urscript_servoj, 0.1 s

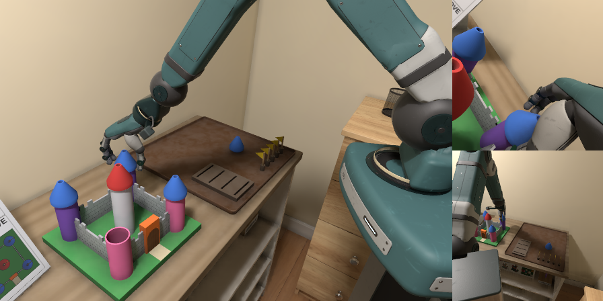R joints 18 40 107 -5 -4, 618 -173 130, 0 -4 -100, 96 -27 1, 64, tips 15 7 124, 21 86 125, 4 86 125. Torso joints 741. Base. Camera 402 454 557, -4 -86 -51, -100 -1 9
servoj([0.3228, 0.7060, 1.8733, -0.0921, -0.0659])
rq_move(85)
set_thumb([0.015, 0.007, 0.124])
set_index([0.021, 0.086, 0.125])
set_middle([0.004, 0.086, 0.125])
set_torso([0.741])
set_base([0.000, 0.000, 0.0000])

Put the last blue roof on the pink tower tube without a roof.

servoj([0.3330, 0.6372, 1.8895, -0.0391, -0.0670])
rq_move(75)
set_thumb([0.015, 0.005, 0.124])
set_index([0.021, 0.088, 0.125])
set_middle([0.004, 0.088, 0.125])
set_base([0.000, 0.000, -0.0004])
